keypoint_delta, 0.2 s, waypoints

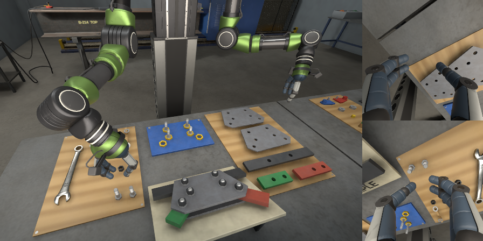R -166 439 290, 0 100 2, -100 -1 4, 26, tips 0 -22 146, 12 21 147, -12 21 147. L 531 405 712, 0 100 0, -32 0 -95, 55, tips 0 37 146, 12 -36 146, -12 -36 146. Base. Camera 537, 2 63 77, 100 -4 0

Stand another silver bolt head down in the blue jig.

R489509483505500499496500493t500500500i500500500m500500500 L500500500501500505498500496t500500500i500500500m500500500
